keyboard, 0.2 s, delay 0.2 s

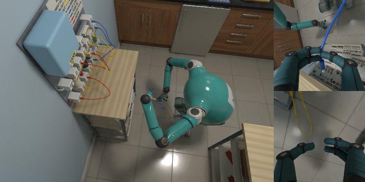R 301 1858 900, -7 100 -5, -95 -8 -31, 22, tips 0 -20 129, 12 19 130, -12 19 131. L 107 1258 648, 20 82 53, -29 57 -77, 0, tips 0 11 130, 12 -4 131, -12 -5 131. Base. Camera 2109, 0 88 48, 100 0 0

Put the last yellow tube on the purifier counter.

R> d9 f33 i1 e2 l1
